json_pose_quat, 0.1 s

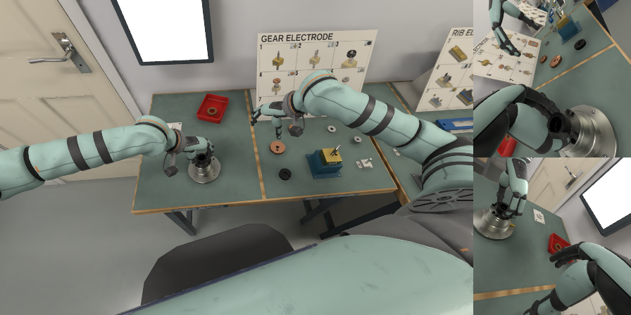R 416 -223 973, 0 0 -100, 82 57 0, 76, tips 13 -5 105, 20 84 105, 5 84 106. L 414 -17 901, 1 -1 -100, -30 95 -1, 28, tips 13 -19 104, 19 -59 105, 5 -60 105. Base. Head -17 56. Camera 91 -22 1426, 48 -16 -86, -30 -96 2
{"right": {"position": [0.416, -0.223, 0.973], "rotation": [0.000, -0.461, -0.887, 0.001], "gripper": 0.076, "thumb": [0.013, -0.005, 0.105], "index": [0.020, 0.084, 0.105], "middle": [0.005, 0.084, 0.106]}, "left": {"position": [0.414, -0.017, 0.901], "rotation": [0.005, -0.154, 0.988, -0.004], "gripper": 0.028, "thumb": [0.013, -0.019, 0.104], "index": [0.019, -0.059, 0.105], "middle": [0.005, -0.060, 0.105]}, "base": [0.000, 0.000, 0.000], "head": [-0.300, 0.978]}

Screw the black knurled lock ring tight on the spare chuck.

{"right": {"position": [0.415, -0.224, 0.973], "gripper": 0.077, "middle": [0.005, 0.085, 0.106]}, "left": {"position": [0.415, -0.018, 0.902], "rotation": [-0.003, 0.056, 0.998, -0.007], "gripper": 0.014, "thumb": [0.014, -0.034, 0.101], "index": [0.019, -0.053, 0.104], "middle": [0.005, -0.051, 0.103]}, "base": [0.000, 0.000, 0.001], "head": [-0.298, 0.978]}
